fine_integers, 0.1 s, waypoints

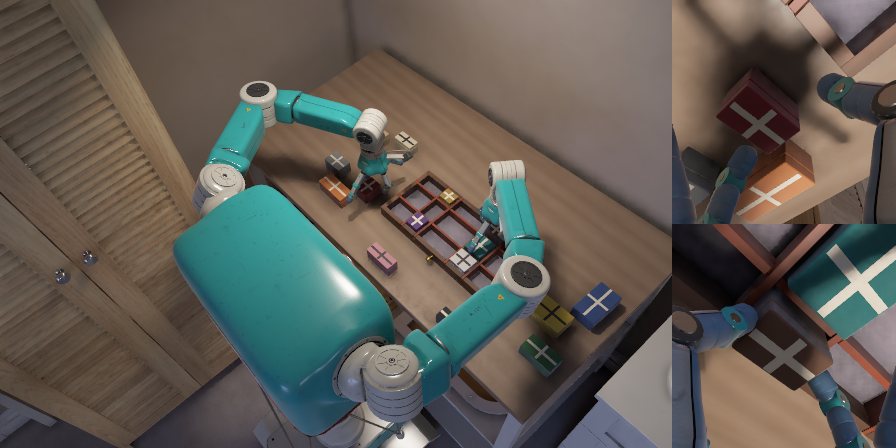R 557 -78 64, 0 0 -100, 1 100 0, 47, tips 0 -29 123, 90 0 114, 0 31 123, -89 0 114. L 432 238 82, 0 0 -100, 0 -100 0, 55, tips 0 34 123, 90 0 114, 0 -34 123, -93 0 111. Base. Camera -121 -517 1261, 27 50 -82, 77 -62 -13
55691,-7804,6367,-135,-31406,53,4669,0,-2930,12292,8974,0,11388,0,3079,12275,-8918,0,11401,43241,23755,8198,-31377,-37,28,5488,0,3419,12329,9030,0,11368,0,-3409,12343,-9275,0,11139,0,0,0

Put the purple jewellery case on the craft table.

55572,-7872,9092,19,-31411,54,3299,0,-1646,11913,8373,0,11788,0,1319,11691,-8329,0,11787,43558,20013,8219,-31378,-28,2,5562,0,3459,12328,9429,0,11047,0,-3478,12340,-9606,0,10901,-9,-3,5
